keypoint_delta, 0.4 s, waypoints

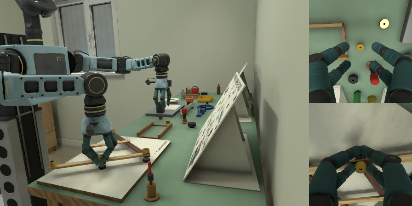R -178 284 618, -1 100 0, -100 -1 -8, 0, tips 19 -5 130, 19 5 130, -19 17 130, -19 -16 130. L 31 234 1117, -1 100 0, 42 0 91, 36, tips 19 26 131, 19 -26 131, -19 -26 131, -19 26 131. Base. Camera 326, -1 20 98, 100 5 0

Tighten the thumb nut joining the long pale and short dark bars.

R498500499504499499495499504t500516491i500475483m500475488r500525487 L500500500t500500500i500501500m500500500r500501501 B500500500
